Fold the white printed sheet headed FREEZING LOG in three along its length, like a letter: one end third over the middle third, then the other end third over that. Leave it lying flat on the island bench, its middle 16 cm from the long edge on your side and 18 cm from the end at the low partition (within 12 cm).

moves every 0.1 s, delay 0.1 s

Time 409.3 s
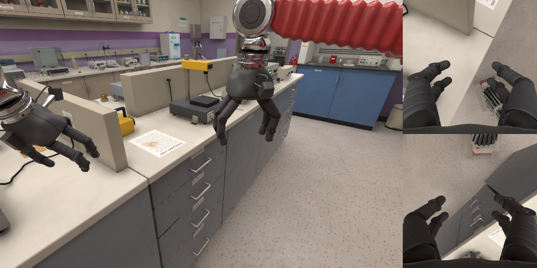C527 R526552349500600500401500484090t518447647i518553646m482553646r482447646e595506306 L427563340507591542598500482076t518548647i518456647m482456647r482543647e370513252

Lt500467505i500513506m500513506r500487506
Lt500445501i500523508m500523508r500477508
Lt500433487i500529506m500529506r500472506
Lt500447480
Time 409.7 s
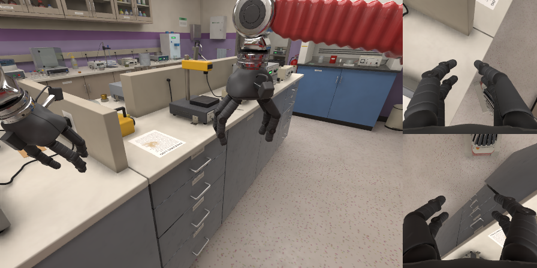C527 R526552349500600500401500484090t518447647i518553646m482553646r482447646e595506306 L427563340507591542598500482017t518504652i518471654m482471654r482528654e370513252

Lt500470484
Lt500483489i500508500m500503500r500497500
Lt498487491i500514498m500502498r500498498
Lt494498497i500523487m500505489r500495489
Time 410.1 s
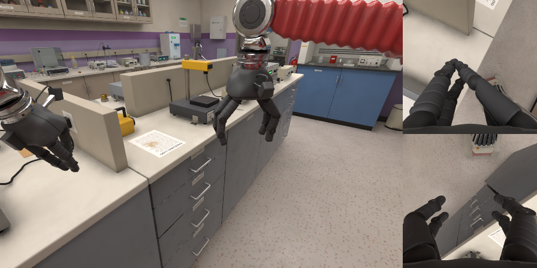C527 R526552349500600500401500484090t518447647i518553646m482553646r482447646e595506306 L427563340507591542598500482000t518478644i518468658m482488656r482512656e370513252

Lt488510500i500523469m500506471r500495471
Lt486520502i500516457m500499462r500501459
Lt489518502m500496467r500503465
Lt496509500m500495480r500504480
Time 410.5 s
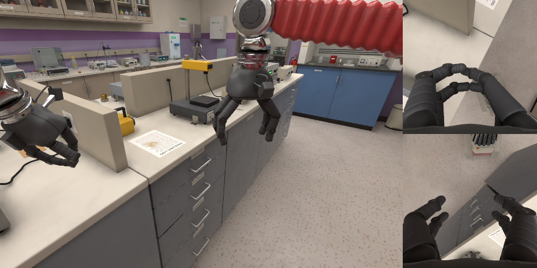C527 R526552349500600500401500484090t518447647i518553646m482553646r482447646e595506306 L427563340507591542598500482000t504493646i518489624m482493622r482507621e370513252

Lt497505499i500497495r500502496
Lt498503500i500498497m500498496r500503498
Li500500496
R500498499 L500498499i500501496r500501498
